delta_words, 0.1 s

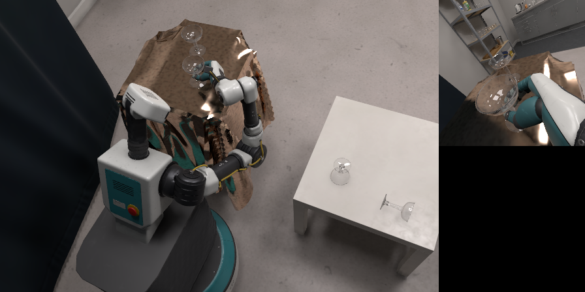R -281 1200 991, -83 46 32, 36 1 93, 9, tips 15 33 124, 24 56 125, 6 58 125, -10 43 56, -22 42 51. Camera 2112, -14 86 49, 99 16 0

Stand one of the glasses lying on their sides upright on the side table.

R left 2 down 3 tipnear 1 tipright 1 close 9t503517495i498492497m500492496r500500500l500500500
